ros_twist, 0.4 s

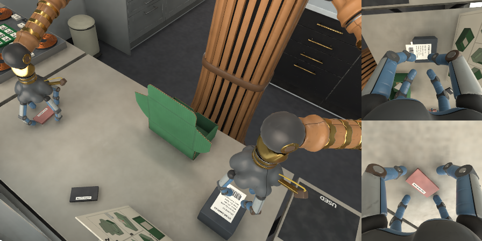R 692 -513 21, 0 0 -100, 99 14 0, 109, tips 0 -64 179, 64 0 179, 0 64 178, -64 0 179. L 614 314 209, 0 0 -100, 75 66 0, 50, tips 0 35 179, 34 0 179, 0 -34 178, -34 0 179. Base. Camera 988 280 871, -56 -29 -78, -56 82 10

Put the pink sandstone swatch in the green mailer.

right_twist: {linear: {x: -0.001, y: 0.002, z: -0.003}, angular: {x: 0.00, y: 0.00, z: 0.00}}
right_gripper: {position: 0.101}
right_thumb: {thumb_x: 0.000, thumb_y: 0.011, thumb_z: 0.000}
right_index: {index_x: -0.013, index_y: 0.000, index_z: 0.000}
right_middle: {middle_x: 0.000, middle_y: -0.012, middle_z: 0.000}
right_ring: {ring_x: 0.012, ring_y: 0.000, ring_z: 0.000}
left_twist: {linear: {x: 0.000, y: 0.000, z: 0.000}, angular: {x: 0.00, y: 0.00, z: 0.00}}
left_gripper: {position: 0.050}
left_thumb: {thumb_x: 0.000, thumb_y: 0.000, thumb_z: 0.000}
left_index: {index_x: 0.000, index_y: 0.000, index_z: 0.000}
left_middle: {middle_x: 0.000, middle_y: 0.000, middle_z: 0.000}
left_ring: {ring_x: 0.000, ring_y: 0.000, ring_z: 0.000}
cmd_vel: {linear: {x: 0.000, y: 0.000}, angular: {z: 0.000}}
